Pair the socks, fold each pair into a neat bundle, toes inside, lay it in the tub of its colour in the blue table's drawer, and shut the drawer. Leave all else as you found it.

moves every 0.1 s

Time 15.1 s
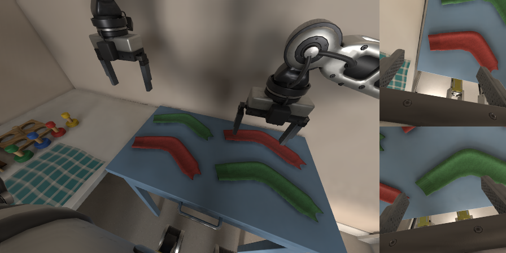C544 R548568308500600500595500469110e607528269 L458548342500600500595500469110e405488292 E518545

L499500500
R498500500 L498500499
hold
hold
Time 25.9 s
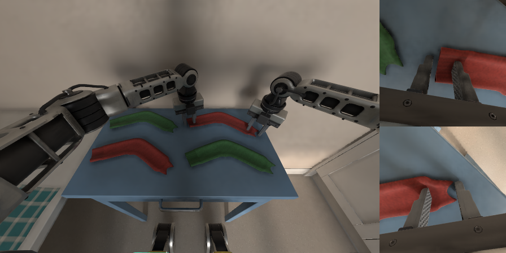C547 R569604337496600503579505439027e615543278 L502604350506600502596494528021e441549306 E500548

R496502504500500500477 L504503501500500500481
R494502505 L505502501
R494502505500500500493 L505503501500500501495
R494502505500500500493 L506503502500500501495
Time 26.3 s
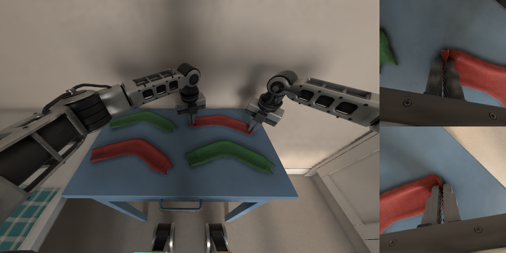C547 R567604339496600503579505439004e613543280 L504604350505600502596494528004e443549306 E500548

R495502504500500500495 L505502502
R496501503 L503502501
R498499501 L502499500
R500489501 L501490500
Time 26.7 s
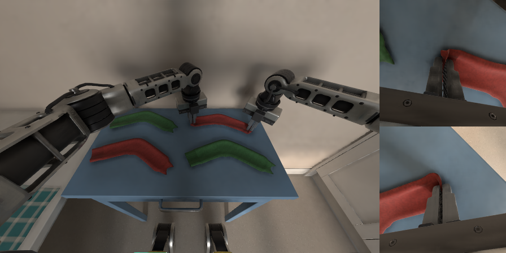C547 R565603339496600503579505439002e612543281 L505603350505600502596495528004e445548306 E500548

R500478500 L501478500
R500472500 L500472500
R500474500 L500474500
R500484500 L500484500
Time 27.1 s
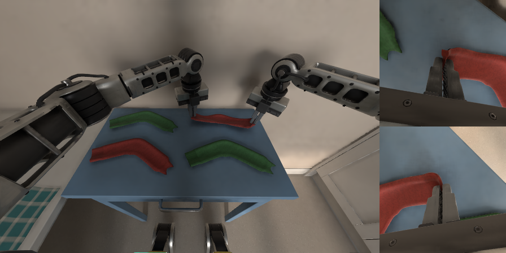C547 R565593340496600504579506439002e613539281 L505594351505600502596495528004e444544307 E500548

L500494500
R500500500
hold
hold
R495495498 L495495498
